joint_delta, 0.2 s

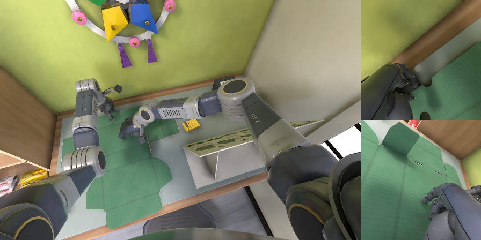R joints -8 68 -108 53 103 -29 -31, 451 179 864, 1 0 -100, 12 99 0, 57, tips 13 -2 124, 13 97 124, 6 44 74, -10 40 66, -21 39 59. L joints 12 44 -3 45 2 -74 2, 594 291 858, -38 -7 -92, -91 -18 38, 30, tips 16 -16 107, 16 -78 108, 6 -43 74, -10 -40 66, -21 -39 60. Torso joints 690. Base. Head -6 57. Camera 100 -7 1538, 54 -5 -84, -10 -99 0

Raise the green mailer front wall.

R498478504485506502473485t504512501i503488501m500500499l500500500 L501484499525498493499499t500500500i500500500m500500500r500500500l500500500 T499 B500500500
